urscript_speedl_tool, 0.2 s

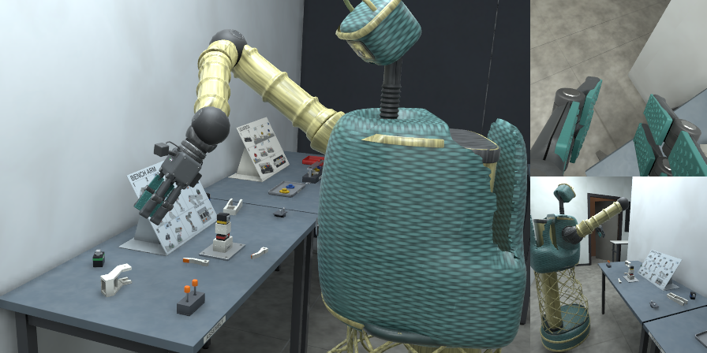R -244 404 1245, -56 79 -24, -40 0 92, 44. Base. Camera 764, 1 25 97, 100 -3 0

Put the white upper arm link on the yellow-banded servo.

speedl(in_tool([0.000, 0.000, 0.000, 0.00, 0.00, 0.00]), a=5)
rq_move(156)
set_base([0.000, 0.000, -0.60])
